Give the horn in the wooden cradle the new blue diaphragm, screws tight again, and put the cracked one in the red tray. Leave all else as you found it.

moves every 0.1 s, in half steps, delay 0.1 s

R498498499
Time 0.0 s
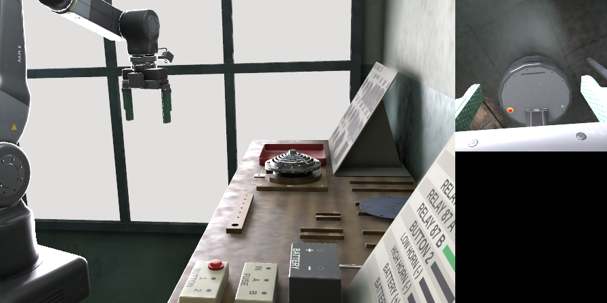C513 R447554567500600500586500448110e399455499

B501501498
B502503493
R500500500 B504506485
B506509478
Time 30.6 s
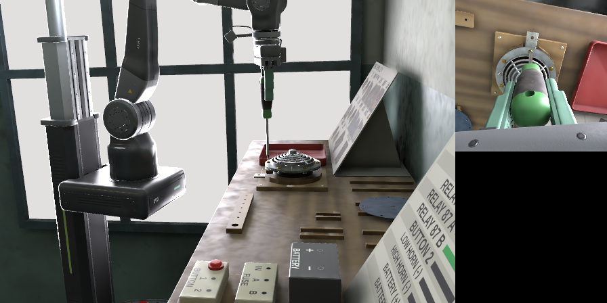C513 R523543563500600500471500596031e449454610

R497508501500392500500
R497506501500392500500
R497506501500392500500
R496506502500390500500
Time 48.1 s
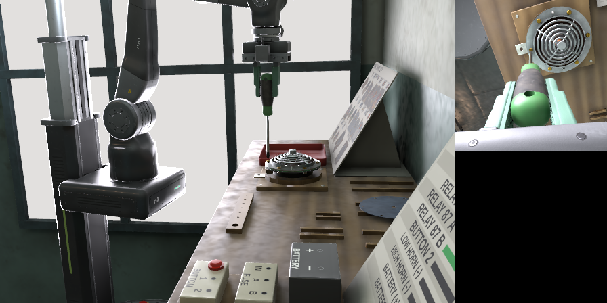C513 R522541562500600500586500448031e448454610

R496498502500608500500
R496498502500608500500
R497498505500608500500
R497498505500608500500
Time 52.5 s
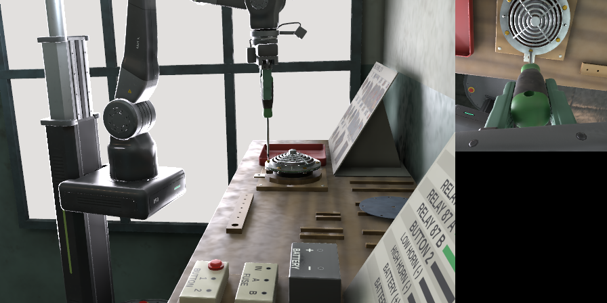C513 R522542562500600500526500403031e448454610

R500506500500390500500
R500506500499390502500
R502506501499390502500
R502506501500392500500
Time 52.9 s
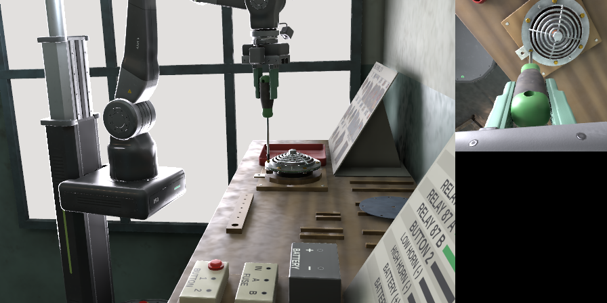C513 R522542562501600500589500454031e448454610

R502506501500390500500
R501506503500390500500
R502506504500390500500
R502506504500390500500
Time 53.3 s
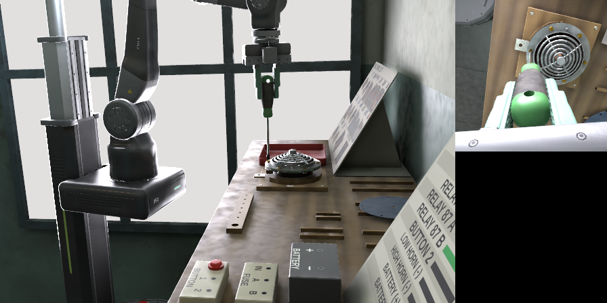C513 R522542562501600500594499534031e449454609

R501506503500398500500
R501506503500436500500
R499506502
hold
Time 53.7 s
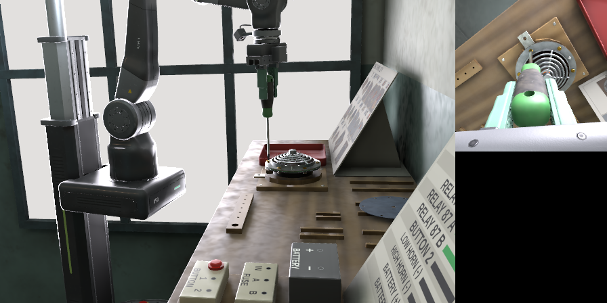C513 R523542562500600500560500580031e449454610

R499506502502498501500
hold
hold
R499498502500498500500
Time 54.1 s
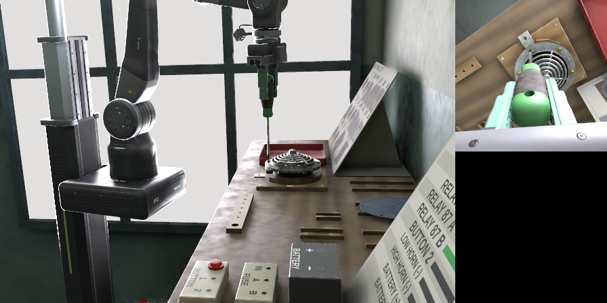C513 R523542562500600500559500581031e449454609

R499490502500506500500
R497486501500540500500
R496486499500576500500
R494490501500592500500
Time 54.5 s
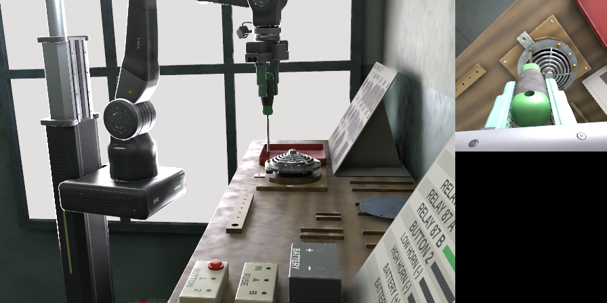C513 R523540562500600500581500559031e448454610

R495490504500596500500
R497490505500596500500
R499492504500590500500
R499494502500556500500
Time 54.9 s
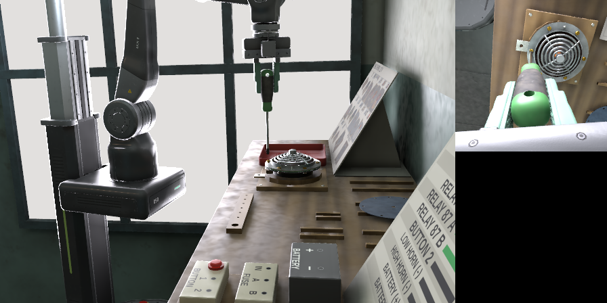C513 R522538563500600500600500491031e447454610

hold
R499498502500502500500
R499500502
hold
R499510497
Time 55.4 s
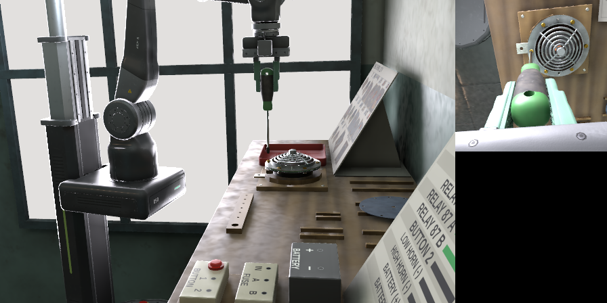C513 R522538563500600500599500483031e447454610

R499522494
R499522494
R498516499500494500500
R499508502500462500500
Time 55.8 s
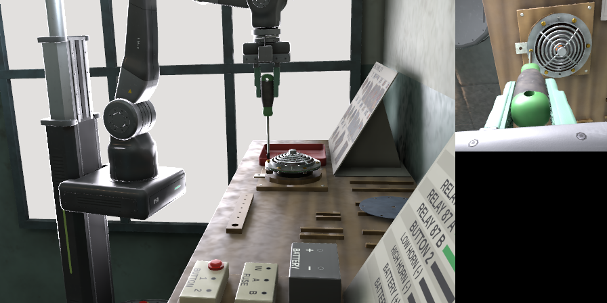C513 R522542561500600500599500484031e449454609

R501506503500428500500
R501506503500412500500
R501508503500408500500
R501508503500408500500
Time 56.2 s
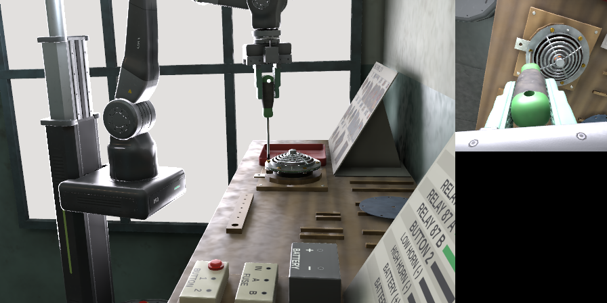C513 R522542562500600500593500537031e449454609

R501506503502414501500
R502498501502448501500
R500488500500490500500
R495482497500544500500
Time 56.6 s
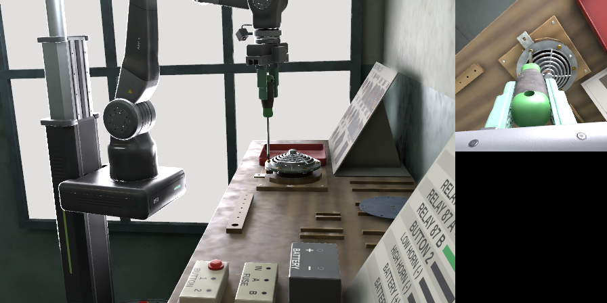C513 R523542562500600500565500576031e449454609

R491484492500590500500
R491488482500610500500
R493488475500612500500
R497490469500612500500
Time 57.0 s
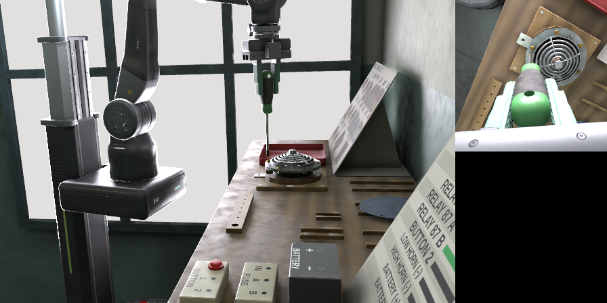C513 R522539559500600501598500518031e449454609

R502492465499612502500
R510494465499612502500
R516498470500612500500
R519502476500612500500
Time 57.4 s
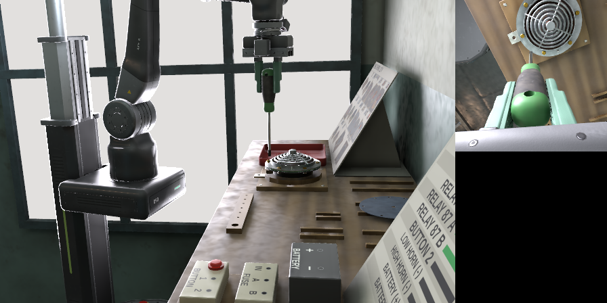C513 R523537551500600500578500437031e453456605

R519504484500614500500
R514504490498614499500
R511504495498604499500
R506502499500564500500
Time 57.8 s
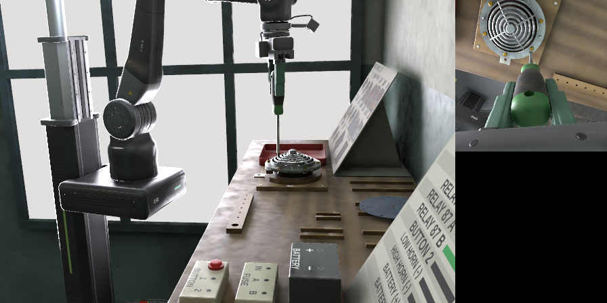C513 R527538548500600500503500400031e457457603

R502502501500522500500
R499500502
hold
hold
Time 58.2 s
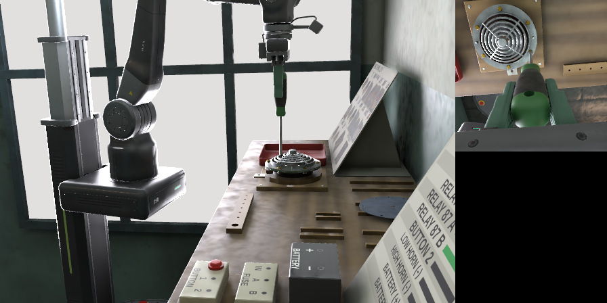C513 R528539548500600500484500401031e457457603

R495506504
R494514505
R495514504
R496510502
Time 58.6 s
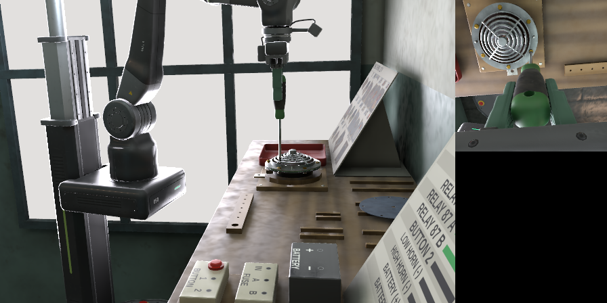C513 R528541548500600500484500401031e457457603

R497508501
R499508502
hold
hold
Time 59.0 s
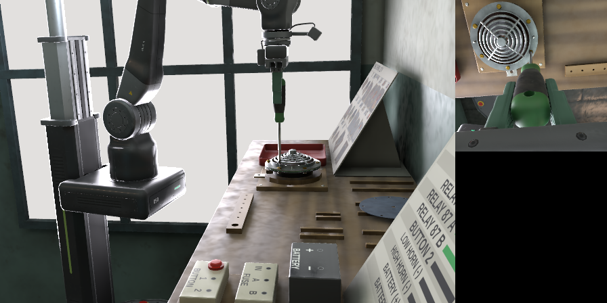C513 R528543548500600499484499401031e457457603

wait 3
R497500501
R497498501
R496498502
R494498501
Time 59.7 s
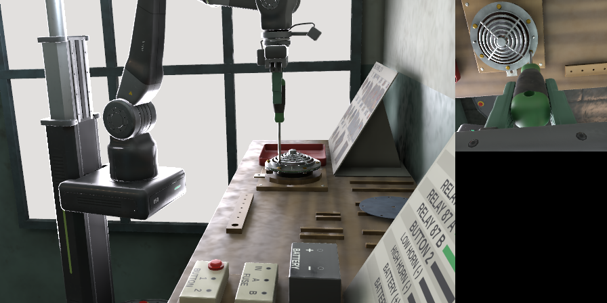C513 R527543548500600500484500401031e457457603

R492498502
R493498503502498501500
R497498501501492503500
R503498499499490502500
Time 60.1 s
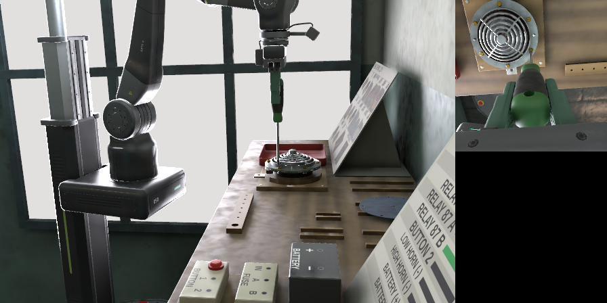C513 R526543548499600500487500401031e457457603

R504498501500492500500
R504498501
hold
R502498501499502497500
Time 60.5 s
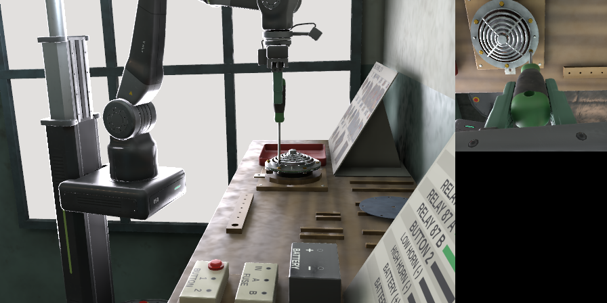C513 R528543548499600500490500400031e458458602

R499498502499512497500
R496498502500522500500
R493498503500516500500
R493498503
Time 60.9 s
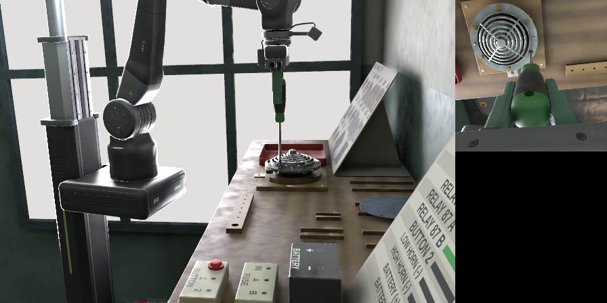C513 R527543548500600500480500402031e457457602

R492498502
R494500501
R499502502500494500500
R502502501500490500500
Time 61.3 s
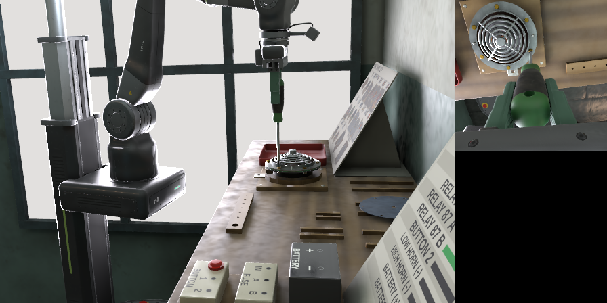C513 R527543548500600500481500402031e457457603

R502502501500492500500
hold
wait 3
R502506501
R502508501500492500500
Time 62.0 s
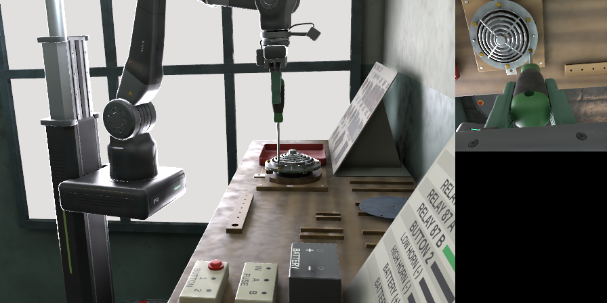C513 R527543548500600500485500401031e457457602

R502508501500454500500
R503508499501412498500
R503508499501392498500
R503508499501388498500
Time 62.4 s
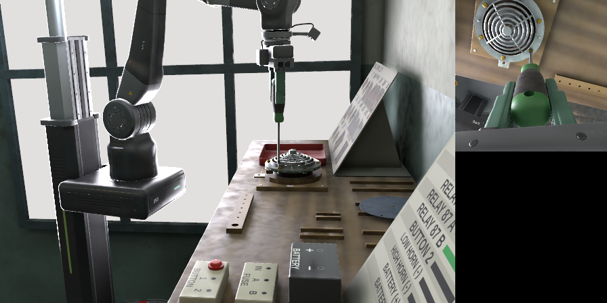C513 R527543548499600500539500408031e458458602

R502508501501388498500
R502508501501388498500
R502506504501388498500
R502504504501388498500
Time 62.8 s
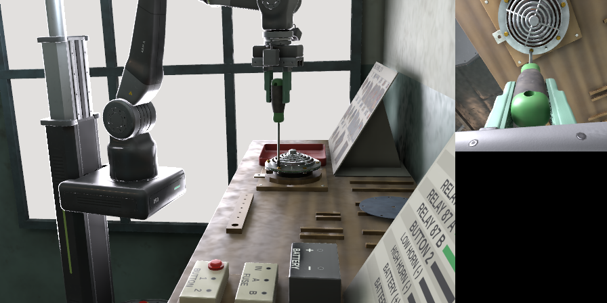C513 R527543547499600499595500469031e458458602

R502504504503390499500
R502506504503390499500
R499506504503388499500
R499504504503396499500
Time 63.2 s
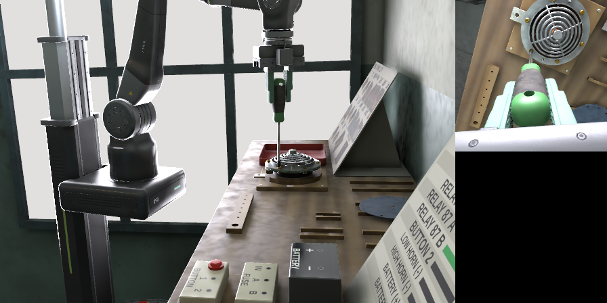C513 R528543547500600499586501550031e458458602

R498498503503436499500
R498490503503484499500
R496486502502542501500
R497490501500586500500
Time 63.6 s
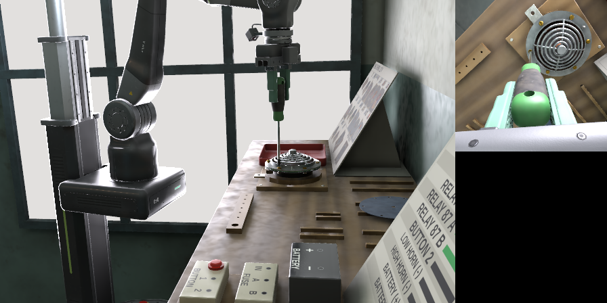C513 R528541548500600501579500561031e458457602

R500496500500602500500
R497496501500606500500
R497496501500606500500
R497496501500606500500
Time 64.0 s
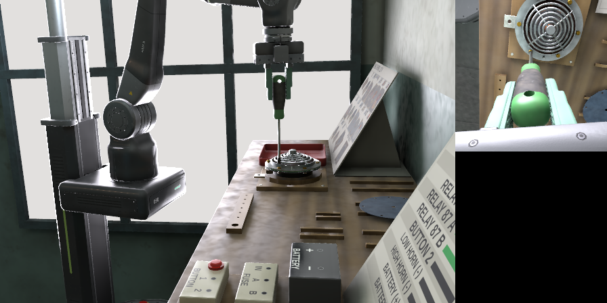C513 R528541548500600501599500486031e457457602

R497496501499608502500
R497496501499608502500
R498496503500606500500
R498496503500606500500
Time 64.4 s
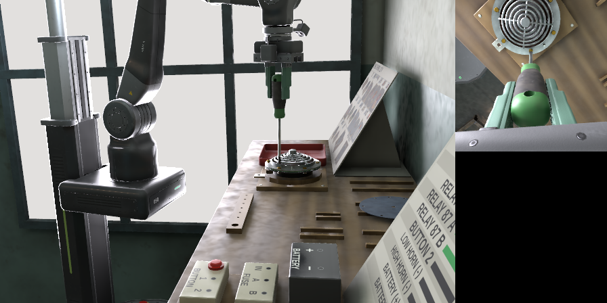C513 R528540548500600500557500418031e457457603

R497496501500606500500
R497498501500608500500
R499498502500608500500
R499496502500606500500
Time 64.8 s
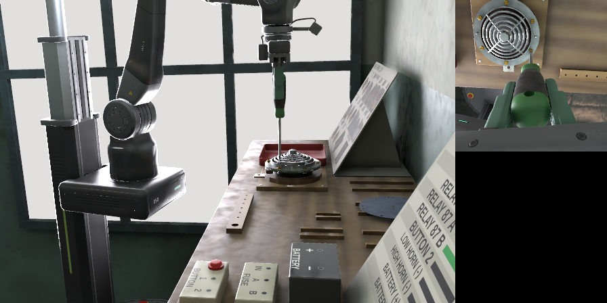C513 R528540548500600500478500402031e457457603

R499496502500606500500
R498496503500608500500
R498496503500608500500
R499498502500606500500
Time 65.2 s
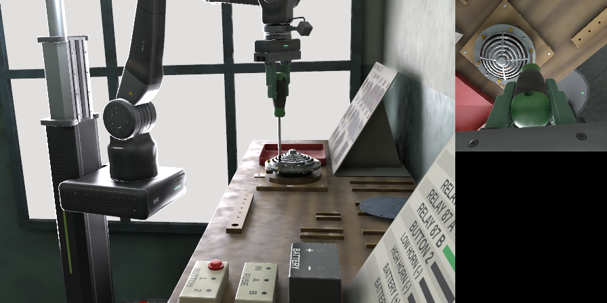C513 R528539548500600500413500450031e457457603

R500498500498606499500
R499496502498606499500
R498496503500606500500
R499496502500608500500
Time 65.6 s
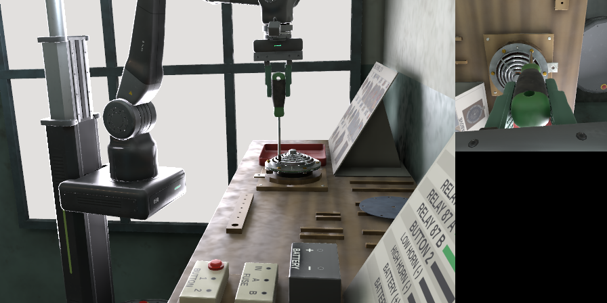C513 R528539548500600500404500529031e457457603

R497496501500608500500
R497496501500606500500
R496498499500606500500
R494498501500608500500
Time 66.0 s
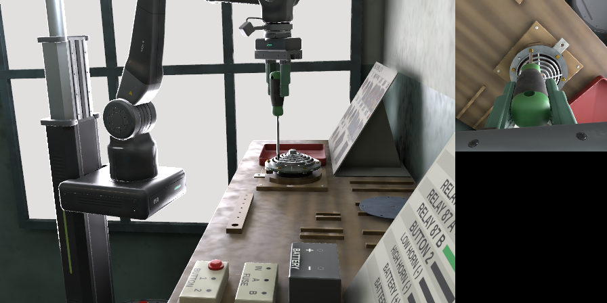C513 R528539547500600501456499590031e457457603

R493496503500608500500
R495496504498600499500
R497498505498560499500
R498498503500520500500
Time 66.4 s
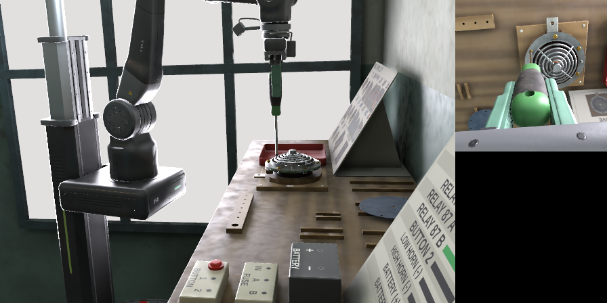C513 R527539548500600500522500598031e456457603

hold
hold
R503506499500456500500
R507514500500410500500
